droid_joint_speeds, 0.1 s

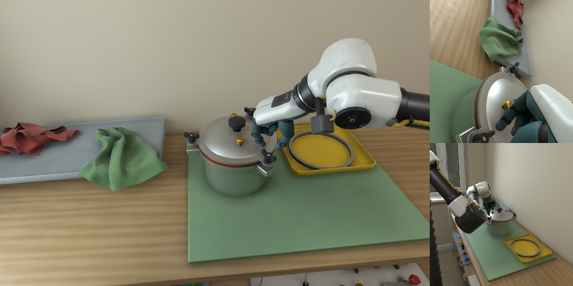R joints -17 46 125 25 -64 12, 387 -376 967, 5 -20 -98, 98 20 0, 9, tips 15 29 124, 15 64 125, 6 44 75, -10 40 66, -21 39 59. Torso joints 455. Base. Camera 233 46 1321, 46 -63 -62, -83 -56 -5

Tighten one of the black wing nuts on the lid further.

[-0.14, 0.27, -0.17, 0.54, 0.53, -0.62, 0.90, 0.000, 0.000, 0.000, 0.000, 0.000, 0.000, 0.000, 0.000, 0.000, 0.000, 0.000, 0.000, 0.000, 0.000, 0.000, 0.000, 0.000, 0.000, 0.00]
